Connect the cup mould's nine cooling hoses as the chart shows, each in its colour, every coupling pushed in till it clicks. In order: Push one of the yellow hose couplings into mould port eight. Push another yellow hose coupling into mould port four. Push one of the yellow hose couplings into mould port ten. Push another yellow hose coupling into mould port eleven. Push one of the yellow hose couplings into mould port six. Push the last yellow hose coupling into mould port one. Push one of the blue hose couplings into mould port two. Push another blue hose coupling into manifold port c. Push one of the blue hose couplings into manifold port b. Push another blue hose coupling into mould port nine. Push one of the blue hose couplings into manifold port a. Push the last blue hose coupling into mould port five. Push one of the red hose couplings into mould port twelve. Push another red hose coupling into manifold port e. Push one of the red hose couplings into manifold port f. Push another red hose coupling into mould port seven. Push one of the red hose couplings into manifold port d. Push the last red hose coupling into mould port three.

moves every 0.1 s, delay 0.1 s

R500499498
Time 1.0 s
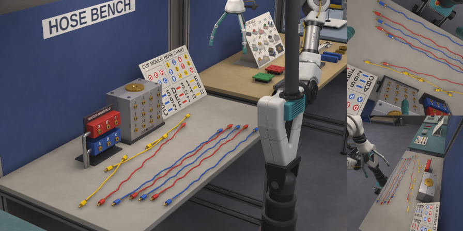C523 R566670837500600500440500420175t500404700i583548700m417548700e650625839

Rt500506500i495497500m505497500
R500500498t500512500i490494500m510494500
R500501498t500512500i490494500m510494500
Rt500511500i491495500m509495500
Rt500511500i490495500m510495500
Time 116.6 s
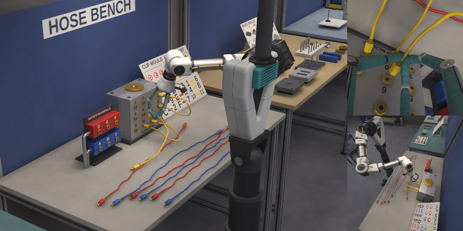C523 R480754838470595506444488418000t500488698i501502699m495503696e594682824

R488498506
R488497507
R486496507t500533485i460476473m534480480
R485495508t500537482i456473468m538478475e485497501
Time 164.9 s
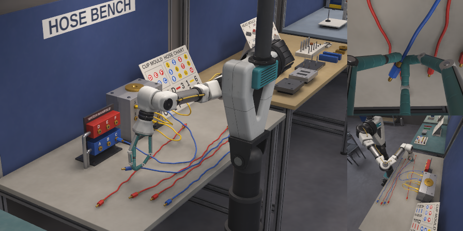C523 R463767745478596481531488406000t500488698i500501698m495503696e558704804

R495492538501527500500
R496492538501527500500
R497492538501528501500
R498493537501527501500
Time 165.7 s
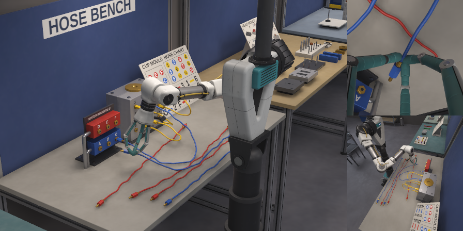C523 R460763768470595496479489403000t500488698i501500698m495503696e564705807

R485502532500526502500
R480505527500524502500
R478508521501520501500
R480507515501516501500
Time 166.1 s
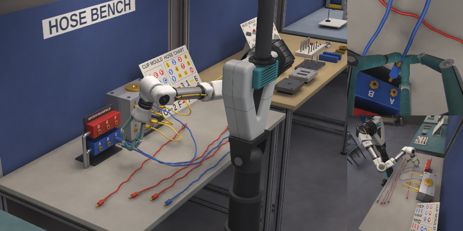C523 R454764779468595504452487413000t500488698i501500698m495503695e563707805

R486505509
hold
R497500501
R499499500500501500500
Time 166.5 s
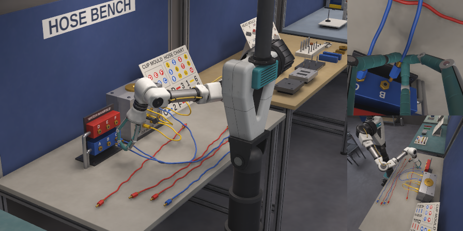C523 R451766782468594507445488417000t500488698i501500698m495503695e561708803

R500499499
hold
R499499499500501499500
R492501501498504496500
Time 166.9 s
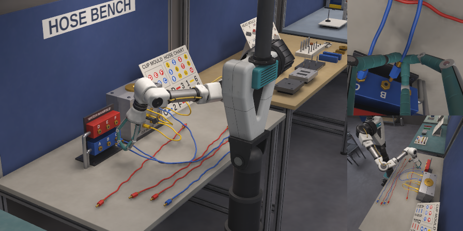C523 R450766782468595507444488418000t500488698i501500698m495503695e560708803

R484503503496508492500
R480503504496507492500
R482502505497505494500
R486500506
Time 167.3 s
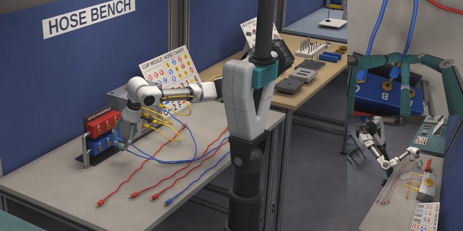C523 R446767784476597506438489422000t500488698i501500699m496503695e552706800

R488498507
R489497507
R488495507
R488494507
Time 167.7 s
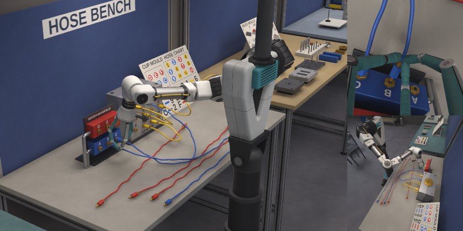C523 R443767786477597505437489423000t500488698i501500699m496503695e550705799

R488495508
R487495510t500535483i457476470m534480479
R486497511t500539481i453473465m538477475
R486496511t500543478i449471460m542475471
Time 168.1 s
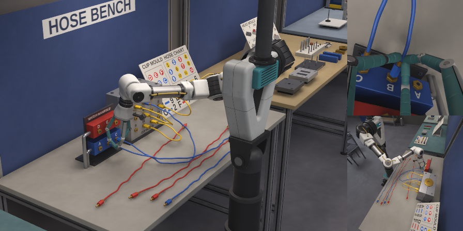C523 R441767788478597505437489423000t500488698i501500699m496503695e547703799

R485495511
hold
hold
R492496506
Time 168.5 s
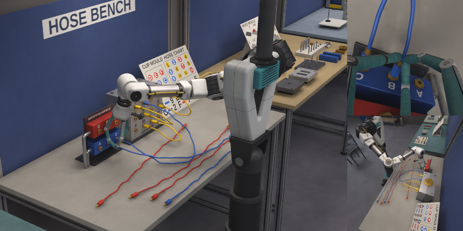C523 R439767788478598504437489423000t500488698i501500699m497503695e545702798

R495496504
R498496502
R500497500
R500497500501500502500t500542478
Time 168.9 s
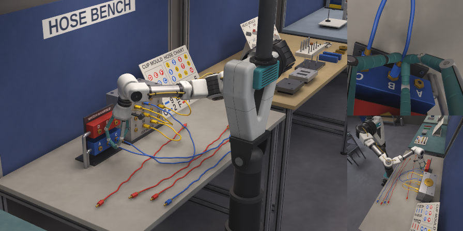C523 R440767788478597505437489423000t500488698i501500698m497503695e546703798

R500497500
hold
R499497500
hold
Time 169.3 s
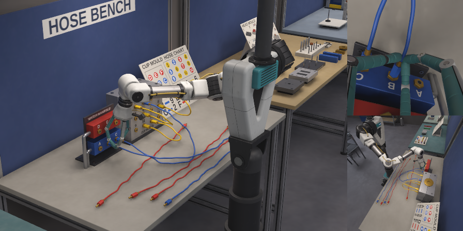C523 R440767788477597505437489423000t500488698i501500698m497502695e547703799

hold
R505487497t500537481i455475466m536479476e503495507
R512476493t500514493i482490487m513492493
R527464493500503500500t500486500i517511499m483509503
R543456495500506499500t500476501i530518501m472516504
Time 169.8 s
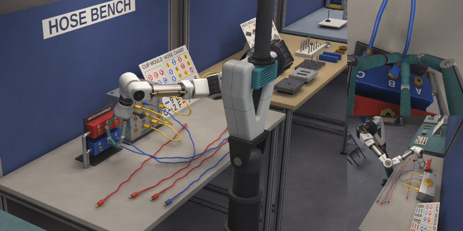C523 R441763788477597505437489423003t500487697i503500696m494504695e549702801

R557452500500511499500t500474503i532520503m473516505
R564460508499514498500t500488502i517510502m486508502
R565466515499516497500t500498500i504502500
R567469518499517497500t500501500
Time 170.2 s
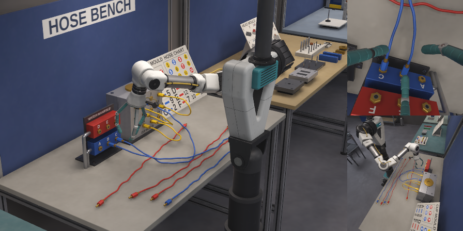C523 R457751788477597507429489430062t500462700i532519699m468518700e557701806

R568470520499518497500e549489523
R568471521499518497500e552478527
R567473523499519497500e555471528
R567474525500519497500e558461529
